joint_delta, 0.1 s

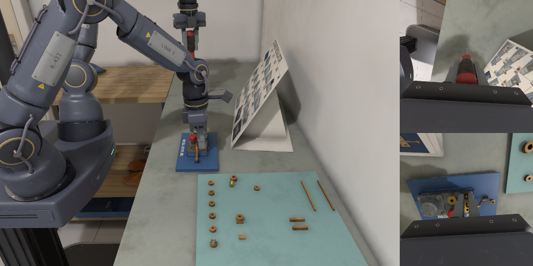R joints -38 48 -12 92 -15 47 40, 470 15 899, 8 0 -100, -1 -100 0, 8. L joints 13 11 1 82 -20 83 96, 429 386 1102, 1 0 -100, 96 28 1, 29. Torso joints 505. Base. Camera 498 -761 1350, -4 88 -47, 100 2 -4

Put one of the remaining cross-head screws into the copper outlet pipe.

R500500500499500500500492 L500500500500500500500472
